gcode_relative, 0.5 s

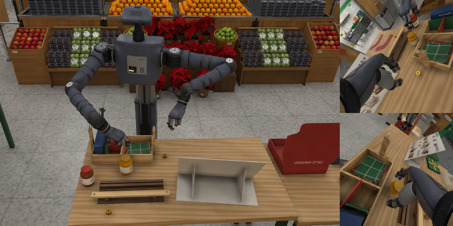R 547 -17 171, -12 -5 -99, -12 99 -3, 76, tips 15 1 124, 23 92 125, 6 92 125, -10 40 66, -21 39 59. L 401 272 228, 0 0 -100, -90 43 0, 26, tips 15 -26 125, 24 -67 126, 6 -67 126, -10 -40 66, -21 -39 60. Base. Camera 1760 414 1231, -82 -10 -56, -14 99 2

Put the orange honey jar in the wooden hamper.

T1 G91 G1 X25.1 Y42.3 Z-20.5 A2.2 B-5.5 C-0.4 S75.7
T2 G91 G1 X0.0 Y0.0 Z0.0 A0.0 B0.0 C0.0 S25.6
